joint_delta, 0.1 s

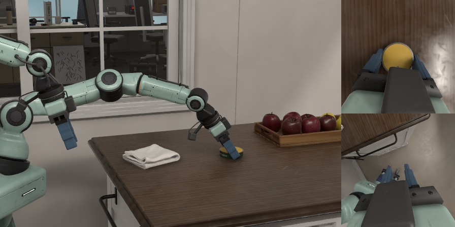R joints -43 6 -10 113 -21 51 6, 346 -25 182, 26 18 -95, 57 -82 0, 35. L joints 41 54 34 45 -60 46 26, 587 566 18, 46 32 -83, 57 -82 0, 82. Torso joints 340. Camera 1193 -1157 617, -43 87 -25, 90 44 1

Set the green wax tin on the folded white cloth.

R500499500501500500500500 L508465499543503499516497
